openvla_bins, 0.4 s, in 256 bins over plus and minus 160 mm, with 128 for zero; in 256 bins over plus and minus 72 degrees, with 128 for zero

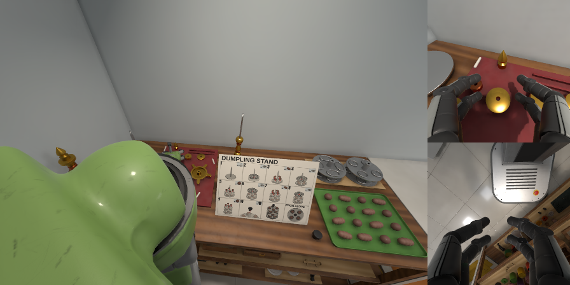R 237 709 484, 0 74 67, -64 -51 57, 29, tips 18 -23 147, 18 23 146, -18 23 146, -18 -23 147. L -242 72 1022, -14 -11 98, 99 -12 13, 62, tips 19 39 147, 18 -39 147, -18 -39 146, -18 39 147. Base. Head 50 42. Camera 1592, 0 -74 -67

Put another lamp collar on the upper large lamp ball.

128 128 128 128 128 128 59 128 128 128 128 128 128 128 128 128 128 128 128 129 136 136 128 128 128 125 128 128 128 128 128 128 128 128 128 128 128 128 128 128 128 128 128
